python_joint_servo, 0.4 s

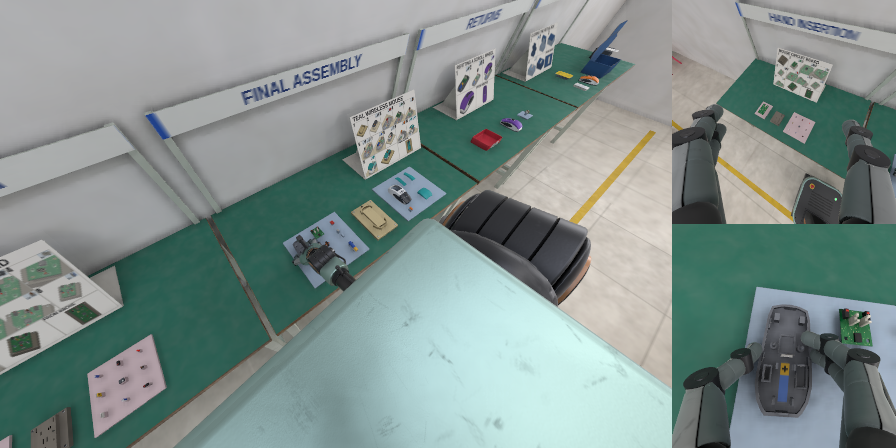R joints -11 -5 89 -12 -39 89, 491 -226 22, 64 -8 -76, 4 -99 13, 47, tips 0 -33 145, 12 27 146, -12 36 147. L joints 54 146 142 -60 71 -39, 305 378 700, 63 38 -68, 39 -91 -13, 126, tips 0 75 145, 12 -74 147, -12 -74 147. Torso joints 872. Base. Head -42 56. Camera 104 -47 814, 42 -38 -83, -67 -74 0
right.servo_j([-0.193, -0.082, 1.560, -0.208, -0.675, 1.556])
right.gripper.move(0.047)
right.move_thumb(0.000, -0.033, 0.145)
right.move_index(0.012, 0.027, 0.146)
right.move_middle(-0.012, 0.036, 0.147)
left.servo_j([0.938, 2.548, 2.474, -1.049, 1.243, -0.682])
left.gripper.move(0.126)
left.move_thumb(0.000, 0.075, 0.145)
left.move_index(0.012, -0.074, 0.147)
left.move_middle(-0.012, -0.074, 0.147)
torso.move(0.872)
base.move(0.000, 0.000, 0.000)
head.move(-0.733, 0.976)

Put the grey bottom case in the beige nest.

right.servo_j([-0.228, -0.028, 1.700, -0.134, -0.778, 1.531])
right.gripper.move(0.034)
right.move_thumb(0.000, -0.031, 0.145)
right.move_index(0.012, 0.029, 0.146)
right.move_middle(-0.012, 0.029, 0.146)
left.servo_j([0.938, 2.556, 2.474, -1.044, 1.237, -0.685])
